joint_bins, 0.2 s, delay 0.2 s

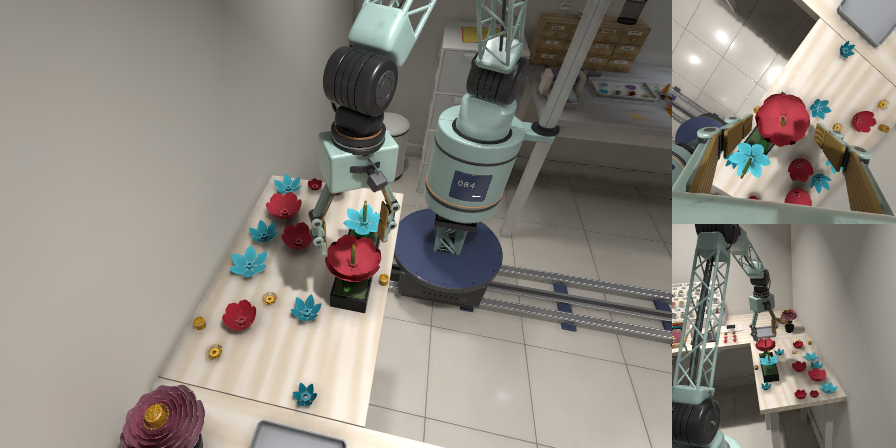R joints 24 31 100 0 49 -54, 726 -305 195, 1 0 -100, 50 -87 1, 121. Torso joints 22. Base. Camera 1278 -208 788, -69 -17 -70, -23 97 0

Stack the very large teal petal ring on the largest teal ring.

136 129 126 132 126 142 168 128 128 128 128
